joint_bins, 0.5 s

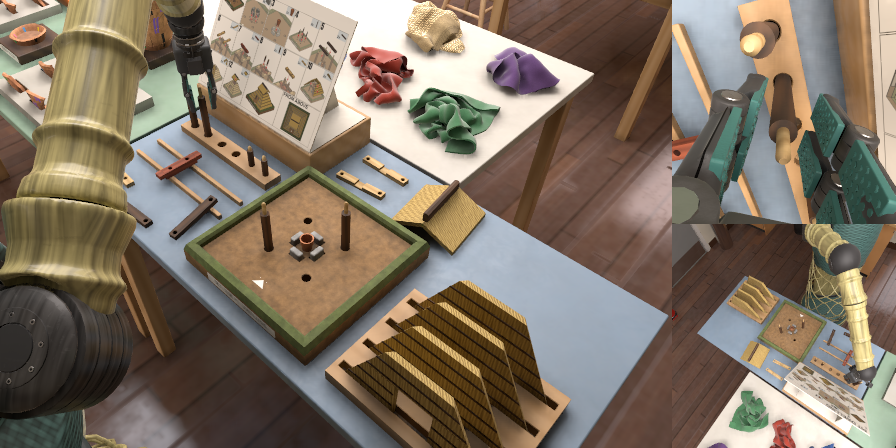R joints 122 -9 15 72 -10 -51 -8, 893 9 93, 0 0 -100, 49 -87 0, 36. Torso joints 625. Base. Camera -172 -583 877, 68 16 -72, 24 -97 0

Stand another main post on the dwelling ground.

127 128 128 128 128 128 128 17 128 128 128 128
